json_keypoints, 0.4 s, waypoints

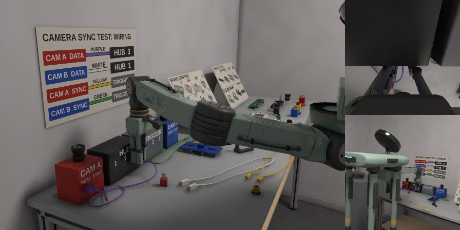R 810 56 919, 2 0 -100, -1 -100 0, 25. Base. Camera 251 922 1330, 43 -87 -25, -89 -45 0
{"arm": {"points": [807.8, 56.0, 1038.5, 810.5, 77.9, 918.5, 809.9, 33.4, 918.6]}, "base": [0.0, 0.0, 0.000]}

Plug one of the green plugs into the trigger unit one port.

{"arm": {"points": [802.2, 54.1, 1060.1, 805.2, 78.1, 940.1, 804.6, 29.8, 940.1]}, "base": [0.3, 0.0, 0.000]}
